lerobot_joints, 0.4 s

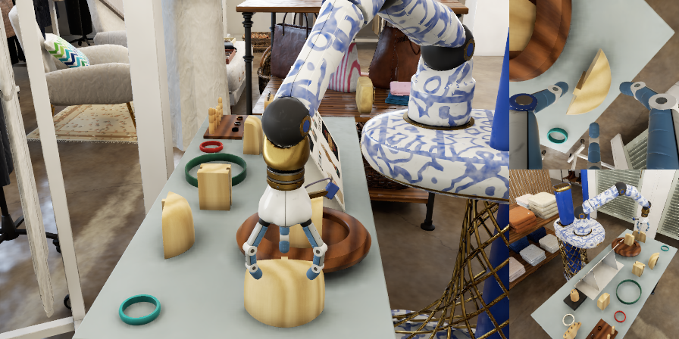R joints -59 57 8 73 -9 51 -33, 315 513 116, 0 0 -100, -22 98 0, 86, tips 0 -51 147, 44 25 146, -44 26 147. Torso joints 592. Base. Camera 154 1281 631, 24 -88 -40, -97 -26 -1
{"j1.pos": -59.0, "j2.pos": 57.0, "j3.pos": 7.9, "j4.pos": 73.1, "j5.pos": -8.9, "j6.pos": 50.6, "j7.pos": -33.5, "grip.pos": 60, "thumb_x.pos": 0.0, "thumb_y.pos": -51.0, "thumb_z.pos": 146.6, "index_x.pos": 43.7, "index_y.pos": 25.3, "index_z.pos": 146.3, "middle_x.pos": -44.4, "middle_y.pos": 25.8, "middle_z.pos": 146.9, "t1.pos": 592.5, "forward.pos": 0.0, "left.pos": 0.0, "turn_left.pos": 0.0}

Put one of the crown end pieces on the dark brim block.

{"j1.pos": -59.2, "j2.pos": 62.3, "j3.pos": 7.5, "j4.pos": 72.6, "j5.pos": -9.6, "j6.pos": 45.4, "j7.pos": -32.9, "grip.pos": 51, "thumb_x.pos": 0.0, "thumb_y.pos": -43.3, "thumb_z.pos": 146.6, "index_x.pos": 38.4, "index_y.pos": 21.5, "index_z.pos": 146.3, "middle_x.pos": -39.3, "middle_y.pos": 22.9, "middle_z.pos": 146.9, "t1.pos": 592.5, "forward.pos": 0.1, "left.pos": 0.0, "turn_left.pos": 0.0}
